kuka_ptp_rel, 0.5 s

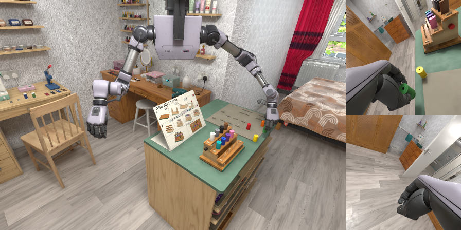R joints 11 25 104 18 -78 14, 530 -409 1007, 0 0 -100, 99 -14 0, 3, tips 15 37 125, 21 56 125, 5 55 125, -12 57 122, -30 57 109. L joints -25 61 77 105 -33 -60, 306 604 835, 0 0 -100, -94 34 0, 21, tips 15 -30 124, 22 -67 125, 5 -65 125, -12 -43 56, -28 -40 51. Torso joints 733. Base. Camera 1251 -177 1510, -86 11 -49, 12 99 2

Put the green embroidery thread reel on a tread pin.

R: GRIP(4.0)
L: PTP_REL {A1 -2.20, A2 -2.49, A3 15.97, A4 -21.50, A5 2.88, A6 23.17}
L: GRIP(6.6)
